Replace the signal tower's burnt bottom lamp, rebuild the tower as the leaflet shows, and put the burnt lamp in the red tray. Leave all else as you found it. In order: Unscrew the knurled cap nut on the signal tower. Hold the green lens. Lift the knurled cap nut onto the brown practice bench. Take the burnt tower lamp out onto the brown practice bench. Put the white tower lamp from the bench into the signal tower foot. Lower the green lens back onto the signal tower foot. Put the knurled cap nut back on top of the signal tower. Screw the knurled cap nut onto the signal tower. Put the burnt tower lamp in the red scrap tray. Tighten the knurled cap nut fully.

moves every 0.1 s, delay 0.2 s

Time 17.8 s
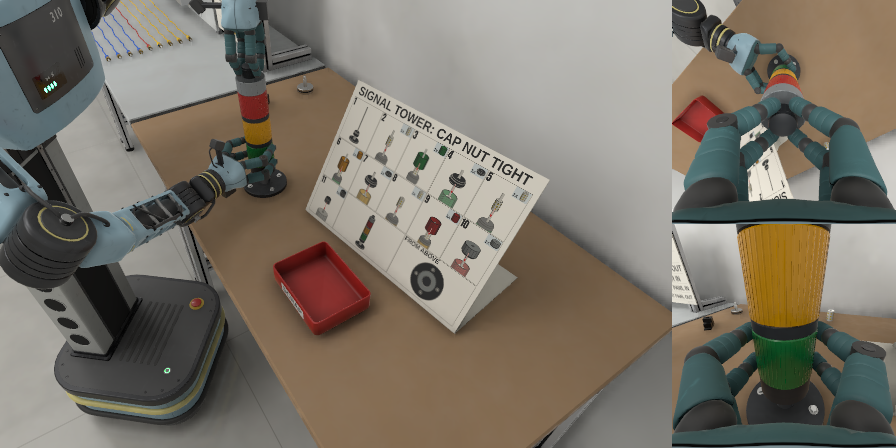C544 R456648463559500581581500441049t519468630i519533631m481533631r481468631e402611355 L456599463500600500506500600010t519514631i519488631m481486631r481513631e419535530

L499500500500568500500i500499500m500499500
L499500500500573500500i500501500m500501500
L499500500500574500500e508514503
L499499499500574500500
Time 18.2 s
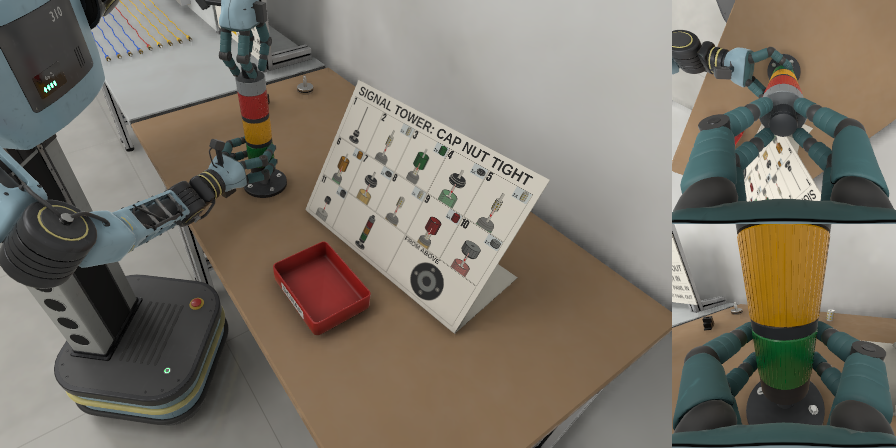C544 R456648463559500581581500441049t519468630i519533631m481533631r481468631e402611355 L456599463500600500547500588020t518517631i519481631m481482631r481517631e421538531

L499499500500574499500i500501500
L498500500500574499500
L499500500500574499500
L499500500500574500500e506511501
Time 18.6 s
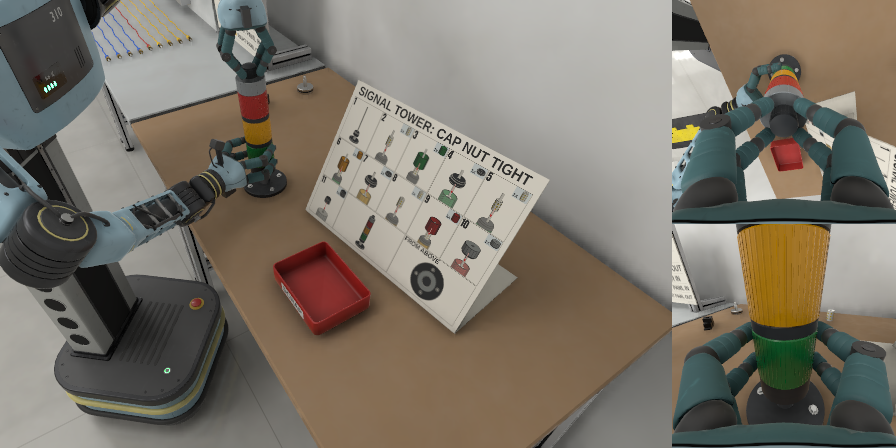C544 R456648463559500581581500441049t519468630i519533631m481533631r481468631e402611355 L456599463500600500597500525019t518517631i519482631m481483631r481517631e423542532

L499499500500574500500
L499499500500574500500
L498499500500574500500
L498500500500574500500
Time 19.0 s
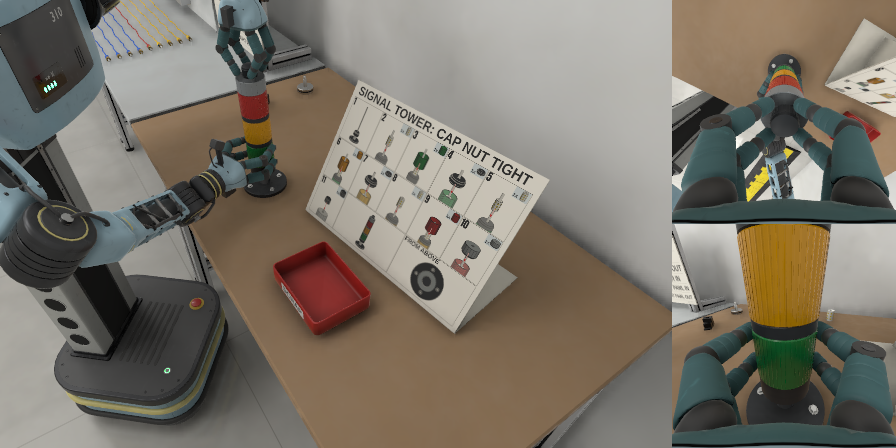C544 R456648463559500581581500441049t519468630i519533631m481533631r481468631e402611355 L456599463500600500578500438018t518517631i519483631m481483631r481517631e426547533

L499500499500574500500e504510501
L499500499500574500500
L499500499500574500500
L499499500500574500500
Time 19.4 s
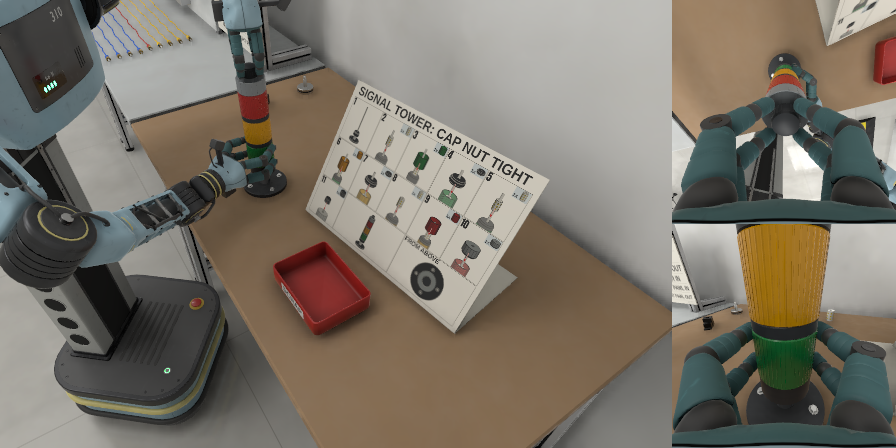C544 R456648463559500581581500441049t519468630i519533631m481533631r481468631e402611355 L456599463500600500517500401018t518517631i519483631m481483631r481517631e427550534

L499500500499574500500e504510500
L499500500499574500500
L498500500500574500500
L498499500500574500500
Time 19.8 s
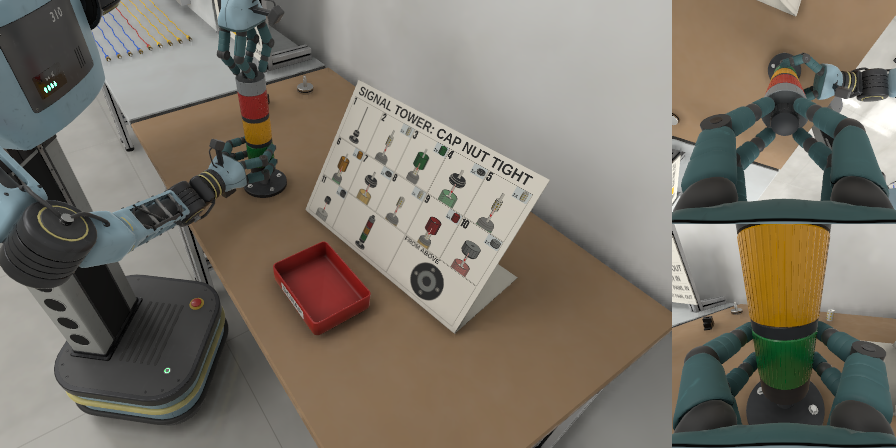C544 R456648463559500581581500441049t519468630i519533631m481533631r481468631e402611355 L456599463500600500431500427018t518517631i519483631m481483631r481517631e429554534

L499499500500574500500e503508499
L499499500500574500500
L499500500500574500500
L499500499500574500500t500495500i500505500m500504500r500495500
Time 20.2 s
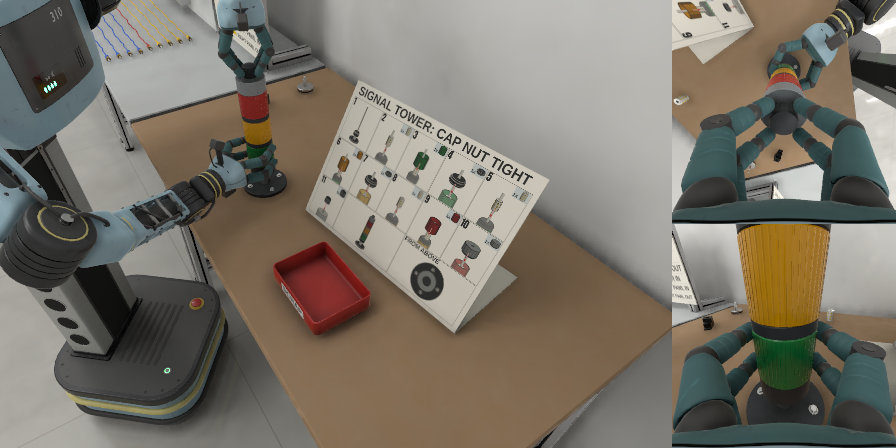C544 R456648463559500581581500441049t519468630i519533631m481533631r481468631e402611355 L456599463500600500400500491018t518517631i519483631m481483631r481517631e429556534

L499500500500574500500e503507498
L499499499500562500500i500505500m500504500
L499499500500540500500t500496500i500502500m500504500r500495500
Lt500496498i500507497m500506498r500494498
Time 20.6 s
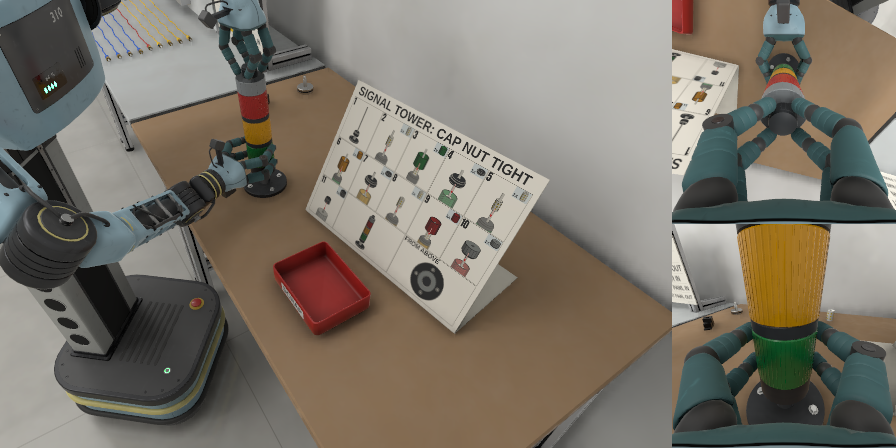C544 R456648463559500581581500441049t519468630i519533631m481533631r481468631e402611355 L456599463500600500433500575011t518513631i519486631m481486631r481514631e430559534

L499500500t500489495i500518491m500517492r500483492
Lt500488494i500522489m500519490r500481490
Lr500484491
L498498500500496500500i500518492m500515493r500486493
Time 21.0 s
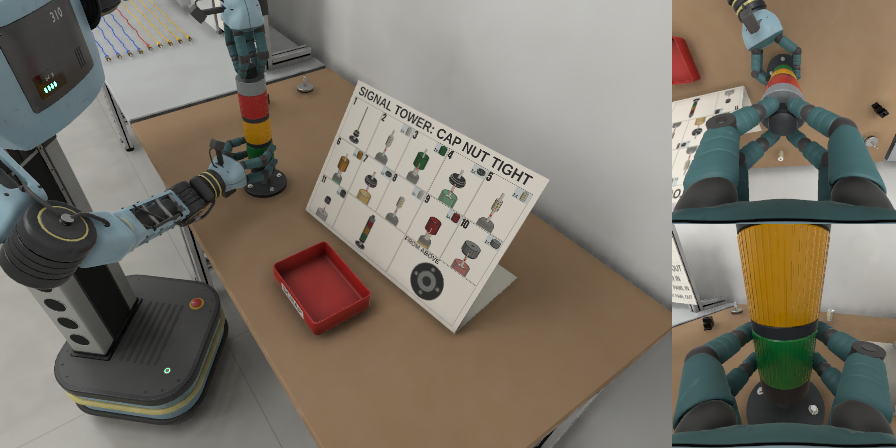C544 R456648463559500581581500441049t519468630i519533631m481533631r481468631e402611355 L456599463500600500454500589004t518509630i519489630m481491629r481508629e431560534

L498498500500477500500t500491496i500516492
L498498500500455500500i500517492
L498498500500437500500t500490496r500486493
L498498500500429500500e497491501
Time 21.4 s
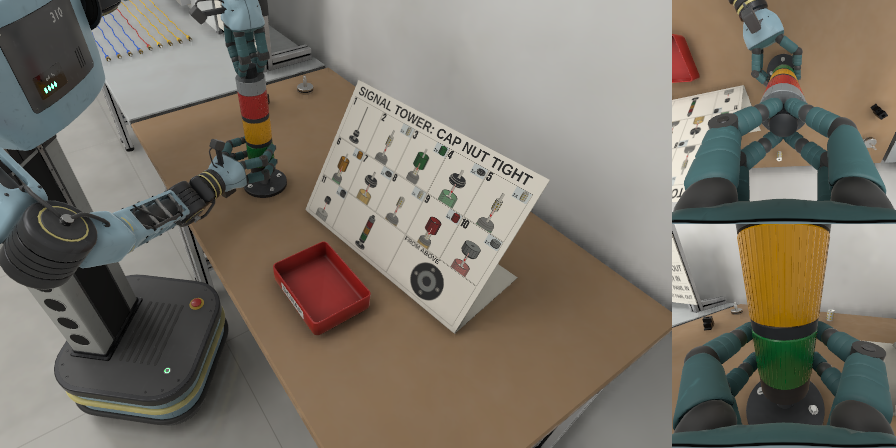C544 R456648463559500581581500441049t519468630i519533631m481533631r481468631e402611355 L456599463500600500449500586001t519508629i519491630m481492629r481507629e431560534

L498498500500426500500
L499498500500426500500t499492497i500516493m500513494r500487494
L499498500500425500500
L499498500500425500500i500515493r500488494e497491500
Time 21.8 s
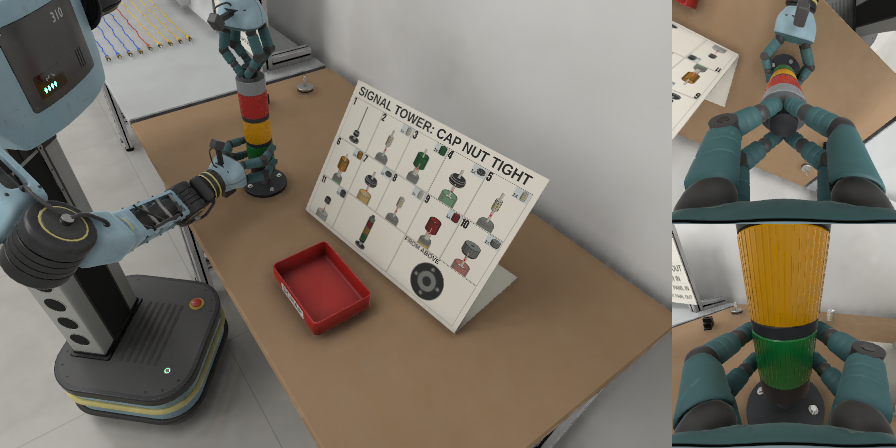C544 R456648463559500581581500441049t519468630i519533631m481533631r481468631e402611355 L456599463500600500402500520001t519507629i519491630m481492629r481507629e430557534

L499499501500425500500
L498499501501426500500m500512494r500488494
L498499501501426500500e496489499
L499499500501426500500
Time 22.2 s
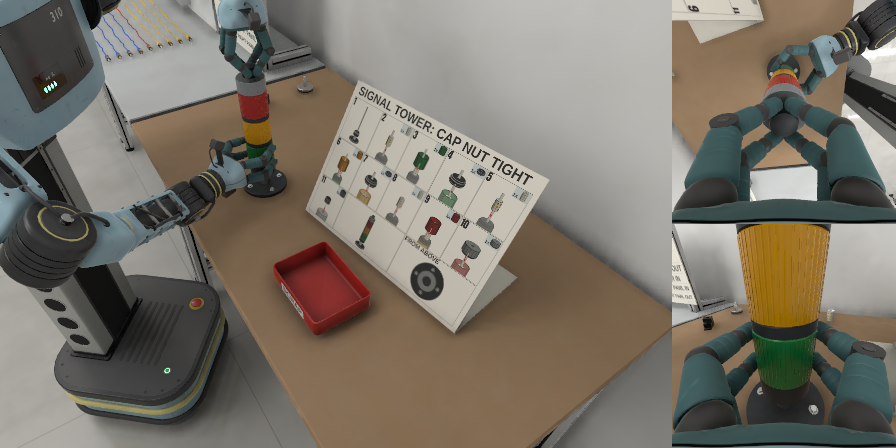C544 R456648463559500581581500441049t519468630i519533631m481533631r481468631e402611355 L456599463500600499414499449001t519508630i519491630m481493629r481507629e429555534

L499499501500426500500
L499499501500426500500i500514494m500511495r500488495
L499499501500426500500e495488499
L499499501501426500500
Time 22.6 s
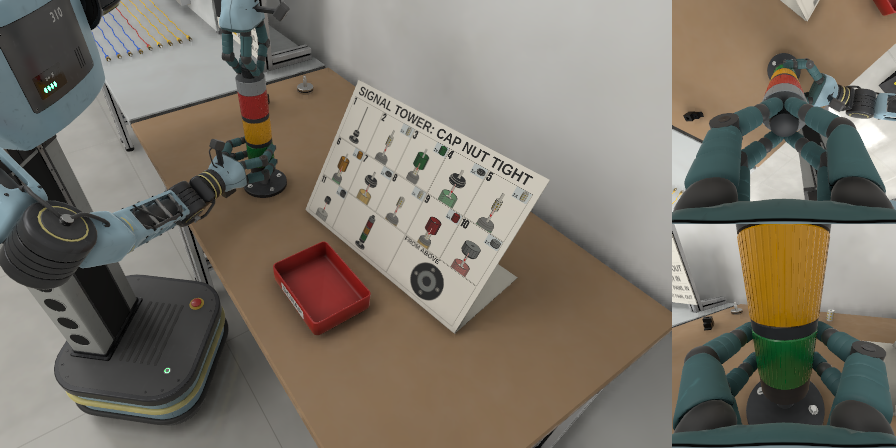C544 R456648463559500581581500441049t519468630i519533631m481533631r481468631e402611355 L456599463500600500479500402001t519508630i519491630m481493629r481507629e428552534

L499499500501425500500i500513494r500488494
L499499501500425500500t500492497m500510496r500489495
L499499501500425500500t500493497i500511495m500509496r500490495
L499499501500426500500m500509496r500491496e494487497
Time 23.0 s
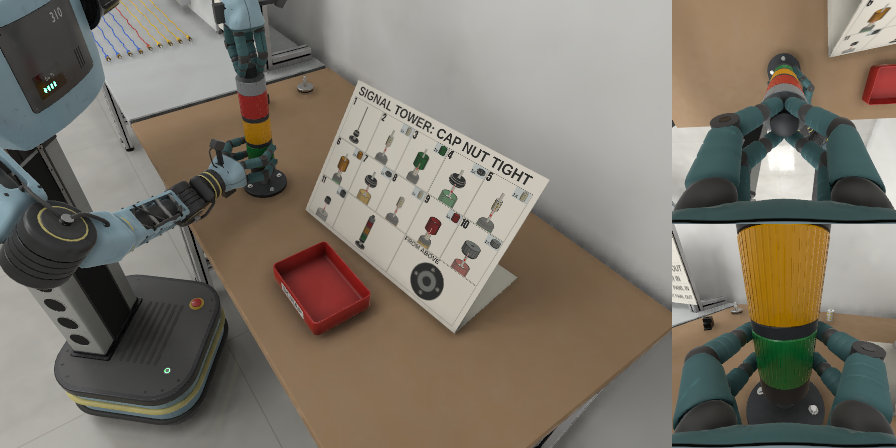C544 R456648463559500581581500441049t519468630i519533631m481533631r481468631e402611355 L456599463500600500566500425001t519508630i519491630m481493629r481508630e426547533

L499499501500426500500t499494498i500510496m500508497
L499499501500426500500i500509496m500507497r500492497
L499499501500426500500t499495498
L499499501500426501500i500508496m500506497r500494497
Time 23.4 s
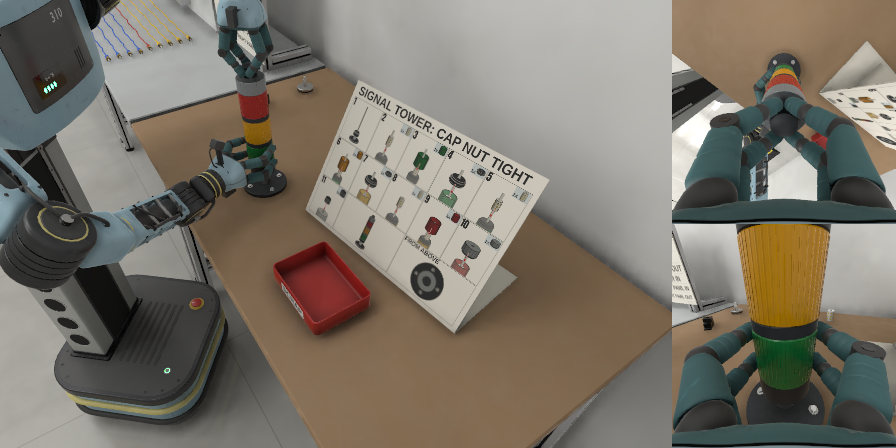C544 R456648463559500581581500441049t519468630i519533631m481533631r481468631e402611355 L456599463500600500599500487001t519508630i519491630m481492630r481508630e424544533

L498499501500426501500t500496499i500507498m500505498r500495498e493485494
L498499501500425501500t500497499i500505498m500503498r500496498
L498499501500425500500t500499500i500502500m500501500r500499500
L498499501500429500500t500501500i500500499m500499500r500501500
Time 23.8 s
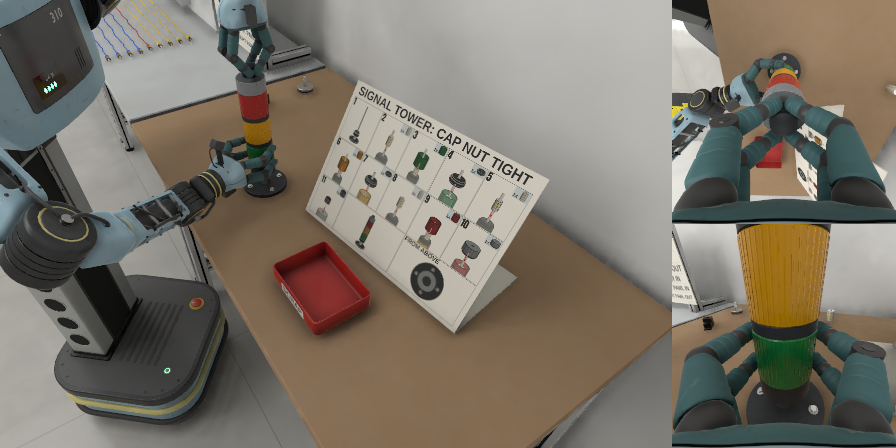C544 R456648463559500581581500441049t519468630i519533631m481533631r481468631e402611355 L456599463500600499569500572002t519509630i519490631m481491630r481508630e421539531

L498499501500449500500t500503500i500498500m500498500r500503500
Rt500533488i500450473 L498500500500475500500t500505500i500496500m500496500r500505500
L498500500500512500500t499507500i500494500m500494500r500508501
L498500500500542500500i500493500m500494500r500509501
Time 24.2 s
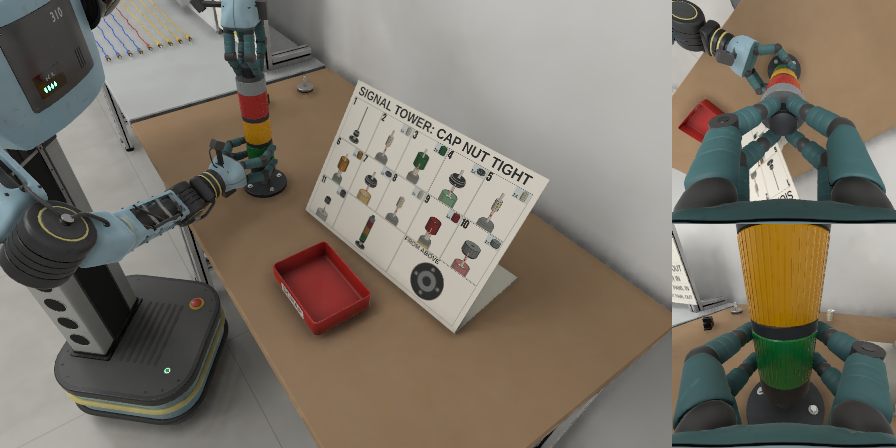C544 R456648463559500581581500441049t519468630i519533631m481533631r481468631e402611355 L456599463500600499509501600005t519510631i519489631m481489631r481509630e420535530

L499500500500563500500m500494500r500506501
L499500500500571500500i500498500m500497500r500502500e508513503
L499499500500574500500m500500501
L499499500500574500500i500501500m500501500
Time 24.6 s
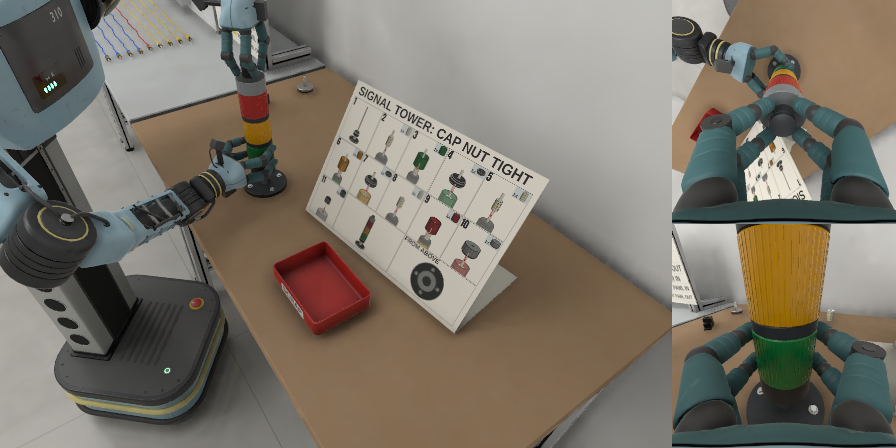C544 R456648463559500581581500441048t519468630i519533631m481533631r481468631e402611355 L456599463500600499537501593018t518517631i519482631m481483631r481517631e421538531

L499499500500574499500
L499500500500574499500
L499500499500574499500e507512502
L498500499500574500500
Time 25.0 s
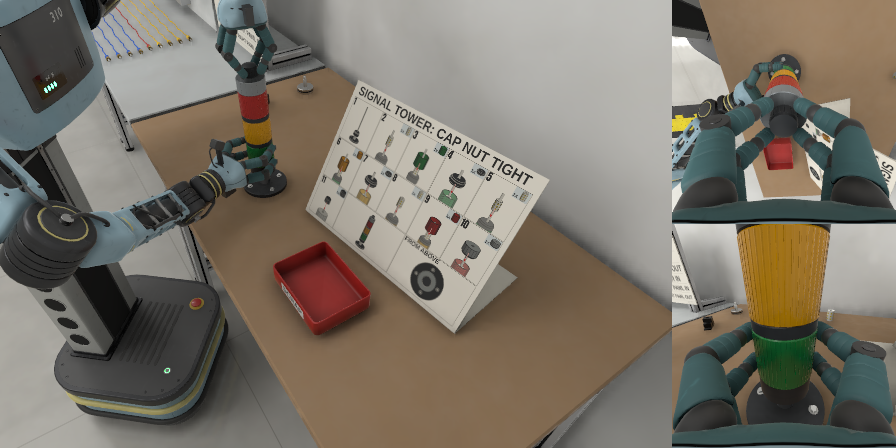C544 R456648463559500581581500441048t519468630i519533631m481533631r481468631e402611355 L456599463499600500593501536019t518517631i519482631m481483631r481517631e423542532

L499499499500574500500
L498499500500574500500
L499500500500574499500e505511501
L499500500500574500500
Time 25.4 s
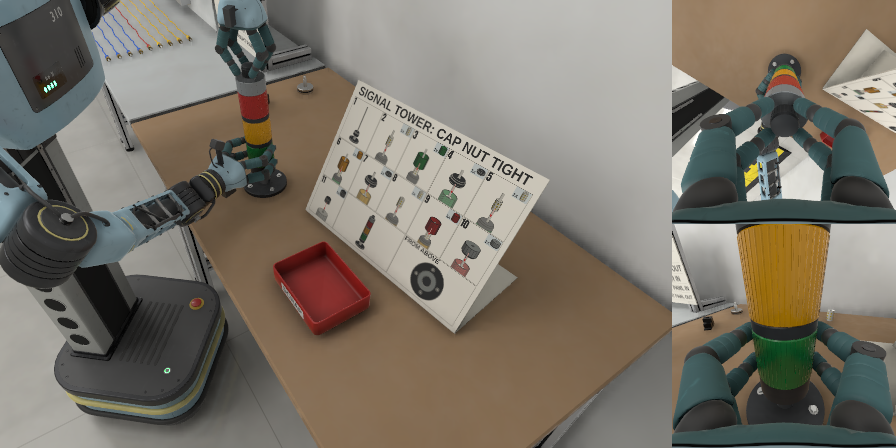C544 R456648463559500581581500441048t519468630i519533631m481533631r481468631e402611355 L456599463500600500590500456018t518517631i519483631m481483631r481517631e425546533

L499500500500574500500
L499499500500574500500
L499500500499574500500e504510501
L498499500499574500500
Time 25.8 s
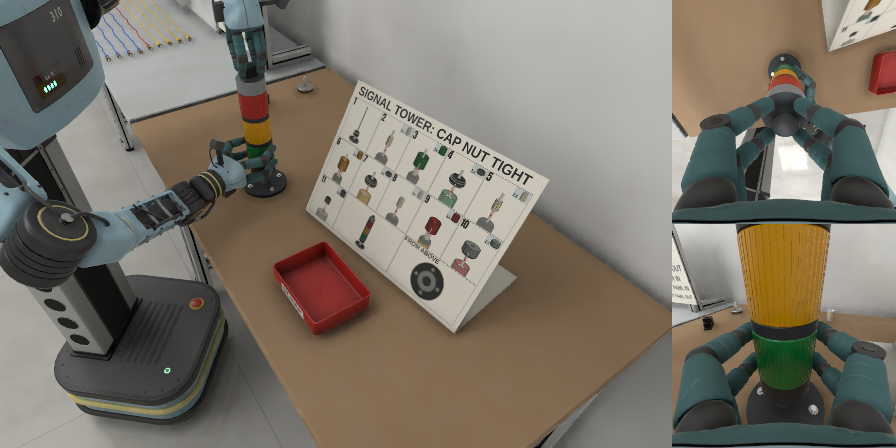C544 R456648463559500581581500441048t519468630i519533631m481533631r481468631e402611355 L456599463500600500528500404018t518517631i519483631m481483631r481517631e427550533

L498500500499574500500
L498499500500574499500
L499500500500574499500e504509498
L499500499500574500500
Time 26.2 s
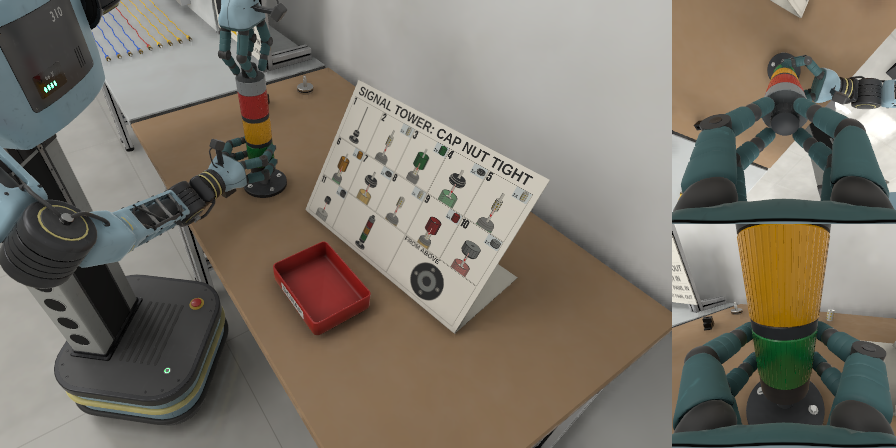C544 R456648463559500581581500441048t519468630i519533631m481533631r481468631e402611355 L456599463500600500448499415018t518517631i519483631m481483631r481517631e428553534

L499500499500574500500
L499499500500574500500
L499499500500574500500e503507499
L499499500500574500500t500496500i500505500m500504500r500496500
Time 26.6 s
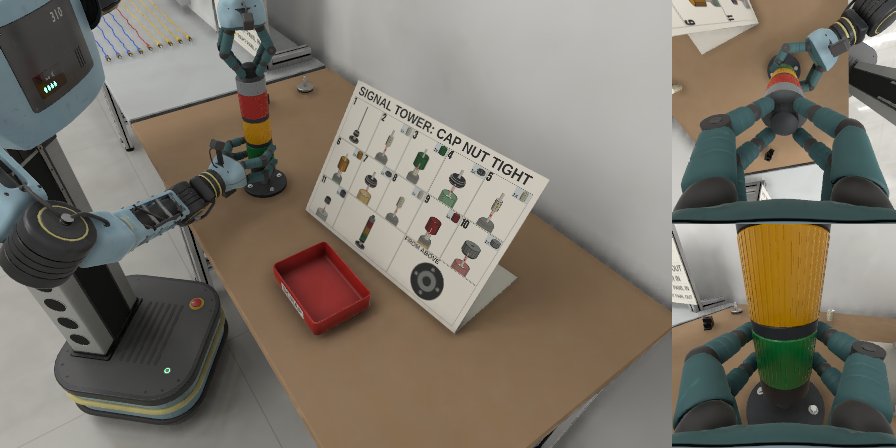C544 R456648463559500581581500441048t519468630i519533631m481533631r481468631e402611355 L456599463500600500400500491018t518517631i519483631m481483631r481517631e430557534

L499500500500574500500
L498500499500571500500t500496500i500505500m500504500r500496500
L498500499500551500500t500496500i500501500m500504500r500496500
L499499500500529500500t500499499i500503498m500502499r500498499
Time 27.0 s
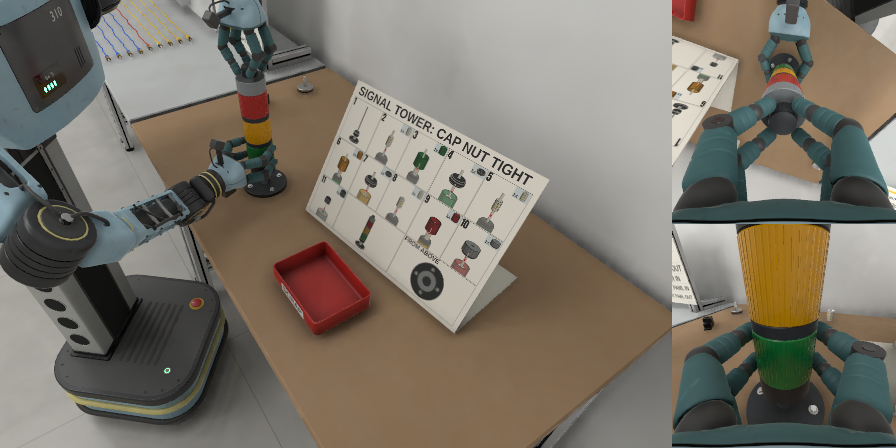C544 R456648463559500581581500441048t519468630i519533631m481533631r481468631e402611355 L456599463500600500426500567012t518514631i519485631m481486631r481515631e431559534

Lt500496498i500509496m500508497r500492497
Lt500493496i500515493m500513494r500488494
Lt500493497i500513495m500511495r500489495
L498499500t500495498i500510496m500508496r500494497
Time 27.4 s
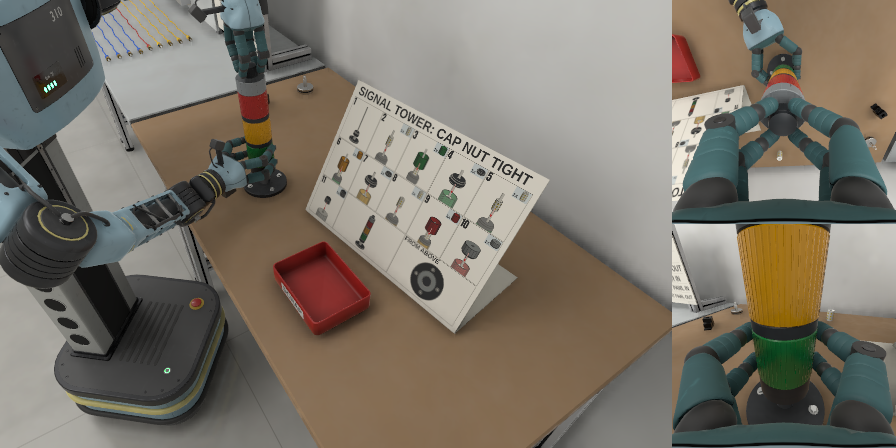C544 R456648463559500581581500441048t519468630i519533631m481533631r481468631e402611355 L456599463500600500453500588008t518512630i519487631m481488630r481511630e431560534

L498499500500487500500t500494498i500512495m500510496r500492497
L498499500500466500500t500493498i500514494m500511495r500490496e498494500
L498499500500445500500
L498498501500432500500
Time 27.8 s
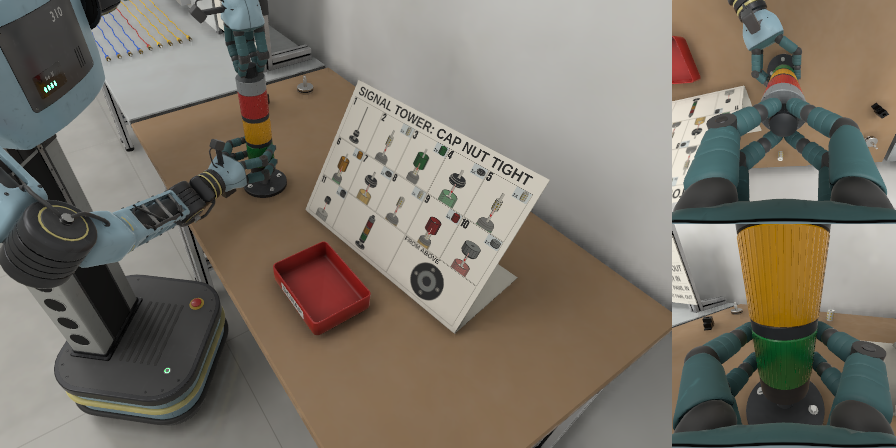C544 R456648463559500581581500441048t519468630i519533631m481533631r481468631e402611355 L456599463500600500448500586003t519509629i519490630m481491629r481508629e431560533

L498498501500427500500t500493497m500512494r500490495
L498498501500425500500i500513494e497490500
L498498501501425500500
L499498501501425500500m500512495
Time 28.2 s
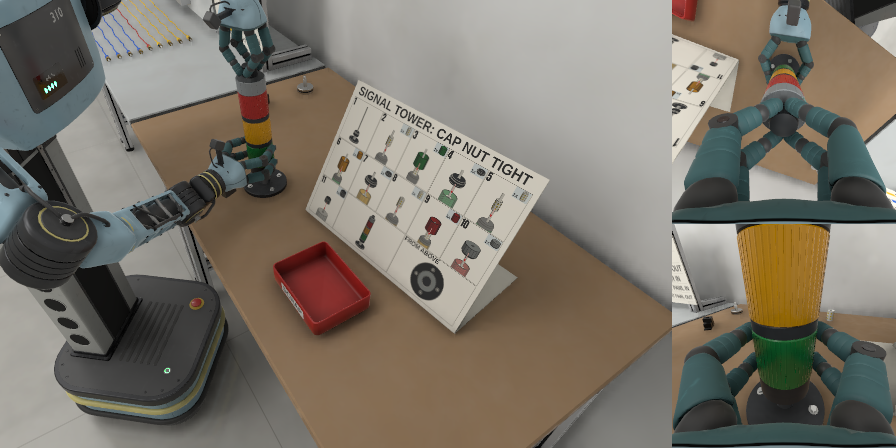C544 R456648463559500581581500441048t519468630i519533631m481533631r481468631e402611355 L456599463500600499408500540001t519508629i519491629m481492629r481507629e430558534

L499498500500425500500
L498498501500425500500e496489500
L498498500500425499500
L498498500500426500500
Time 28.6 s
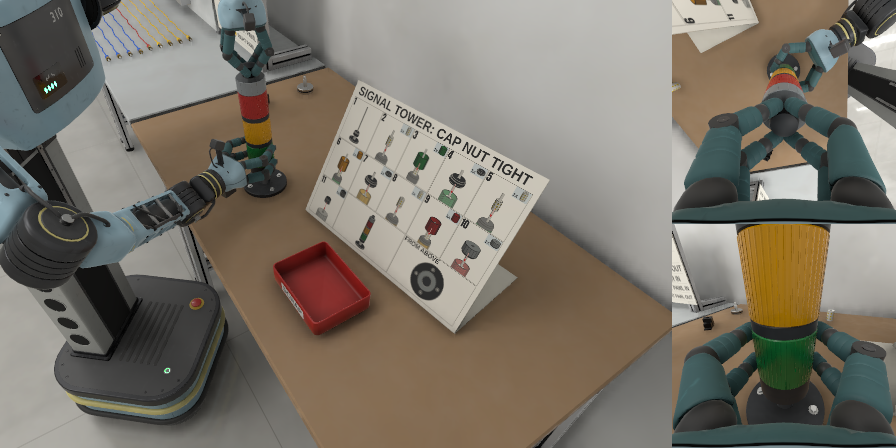C544 R456648463559500581581500441048t519468630i519533631m481533631r481468631e402611355 L456599463499600500414499450000t519508629i519492629m481493629r481507629e429555534

L498498500500426500500
L499499500500426500500
R499499500 L499498500501426500500e496489498
L499498500501426500500
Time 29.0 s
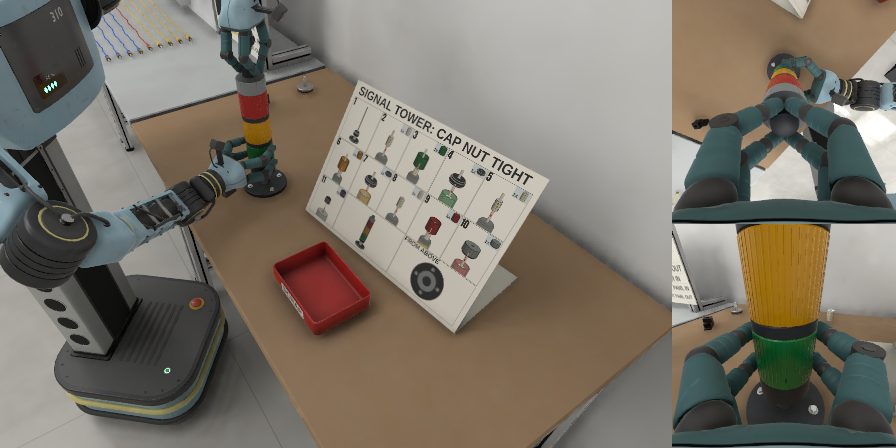C544 R456648463559500581581500441048t519468630i519533631m481533631r481468631e402611355 L456599463500600499479499402000t519508629i519492629m481493629r481507629e428552534

L499498500501426500500
L499499500500425500500
L499498501500425500500e494487498
L499498501500426500500
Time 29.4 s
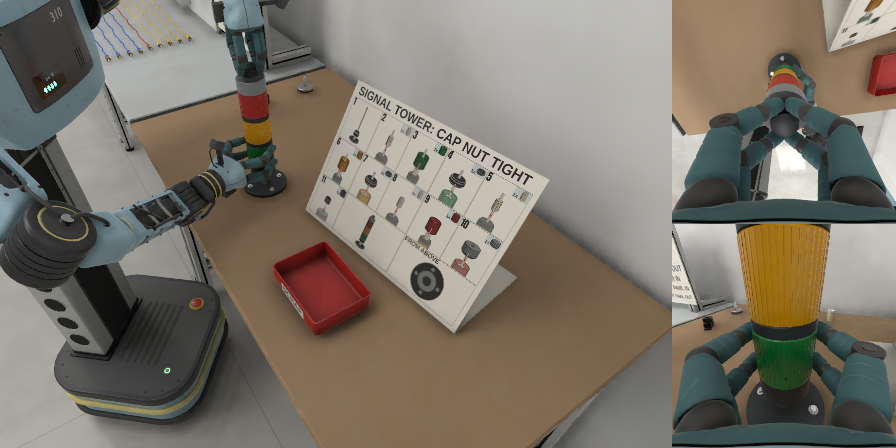C544 R456648463559500581581500441048t519468630i519533631m481533631r481468631e402611355 L456599463500600500557500418000t519508629i519492629m481493629r481507629e426548533

L499498501500426500500
L499498501500426500500
L499498501500426500500e494486496
L499498501501426500500
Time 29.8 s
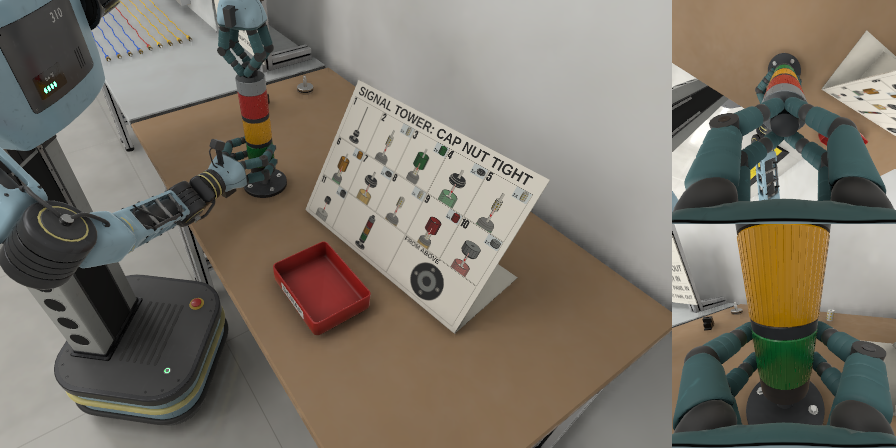C544 R456648463559500581581500441048t519468630i519533631m481533631r481468631e402611355 L456599463500600500597500477000t519508629i519492629m481493629r481507629e425545533

L499498501501426500500
L499499501500426500500
L499499501500425500500t499495498i500511495m500509495r500491496
L499498502500426500500t499500500i500503499m500501499r500498499e491484494
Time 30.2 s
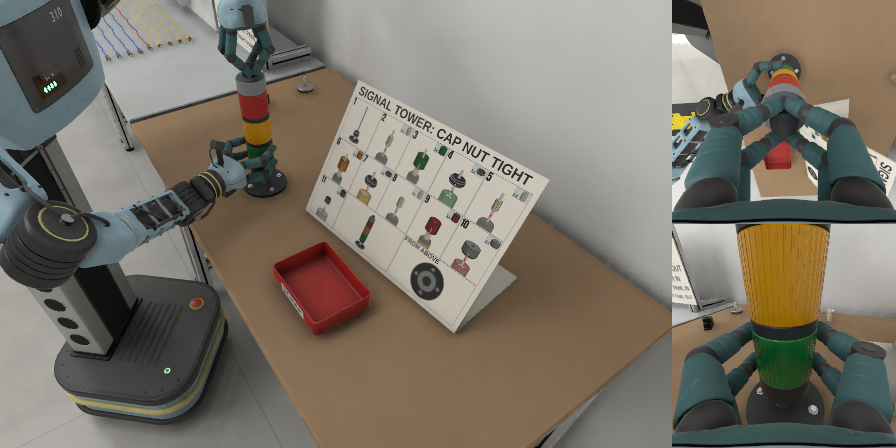C544 R456648463559500581581500441048t519468630i519533631m481533631r481468631e402611355 L456599463500600500583500556000t519508629i519492629m481493629r481507629e423541532

L498498501500438500500t499507502i500494501m500493501r500507502
L498498501500460500500t499509502i500491502m500490502r500510503
L498499501500493500500t499509501i500491501m500491501r500510502
L498499501500528500500t500506501i500492501m500492502r500510502
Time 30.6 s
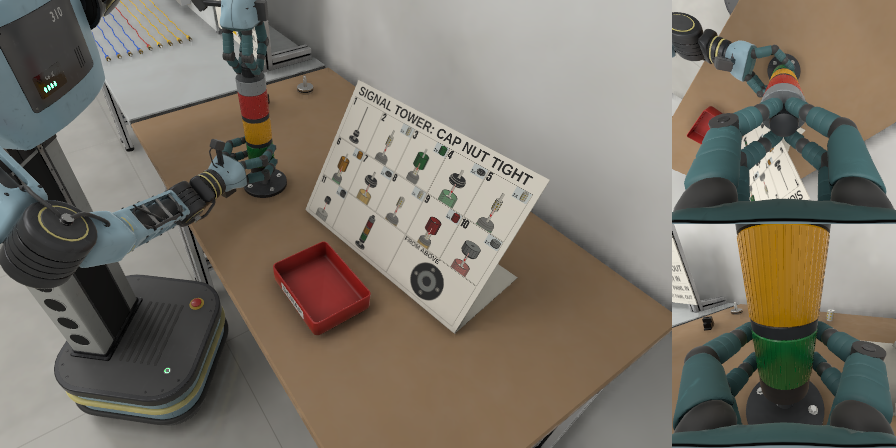C544 R456648463559500581581500441048t519468630i519533631m481533631r481468631e402611355 L456599463500600500517500599003t519510630i519490630m481491630r481508629e420536530

L499500500500554500500t500502500i500497500m500495501r500504500
L499500500500568500500m500499500r500501500
L499500500500573500500t500499500i500501500m500501500r500498500
L499500500500574500500i500501500e508514503
